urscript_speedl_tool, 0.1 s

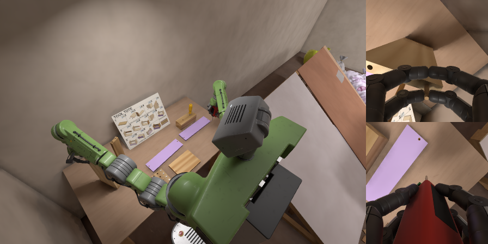R 275 931 971, 2 100 4, 100 -2 -7, 21, tips 19 -18 145, 18 19 146, -18 16 145, -18 -16 145. L -496 846 481, 0 100 0, -100 0 7, 0, tips 19 8 130, 18 -5 130, -18 -10 130, -18 10 131. Base. Camera 1158, 3 74 68, 100 -3 0

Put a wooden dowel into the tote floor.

speedl(in_tool([0.000, 0.000, 0.000, 0.00, 0.00, 0.00]), a=5) # right
rq_move(243) # right
set_thumb([0.000, 0.000, 0.000]) # right
set_index([0.000, 0.000, 0.000]) # right
set_middle([0.000, 0.000, 0.000]) # right
set_ring([0.000, 0.000, 0.000]) # right
speedl(in_tool([0.000, 0.000, 0.000, 0.00, 0.00, 0.00]), a=5) # left
rq_move(255) # left
set_thumb([0.000, 0.015, 0.002]) # left
set_index([0.000, -0.023, 0.002]) # left
set_middle([0.000, -0.016, 0.004]) # left
set_ring([0.000, 0.017, 0.004]) # left
set_base([0.000, 0.000, 0.00])
